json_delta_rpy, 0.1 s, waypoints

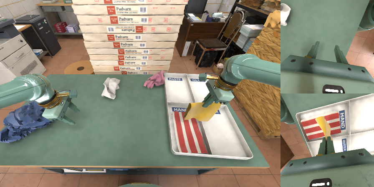R 439 -303 1031, 0 14 -99, 100 -5 0, 3. L 391 301 1002, 8 -18 -98, -100 0 -8, 50. Base. Head 0 48. Camera 118 -2 1459, 67 0 -74, 0 -100 0

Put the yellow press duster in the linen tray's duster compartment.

{"right": {"position": {"x": -0.7, "y": 1.5, "z": 0.7}, "rotation": {"roll": -0.4, "pitch": -0.4, "yaw": 0.2}, "grip": 0.02}, "left": {"position": {"x": 0.1, "y": 1.2, "z": -0.2}, "rotation": {"roll": -0.3, "pitch": 0.9, "yaw": -0.2}}, "base": {"forward": 0.0, "left": -51.1, "turn_left": 0.0}, "head": {"pan": -0.7, "tilt": -0.1}}
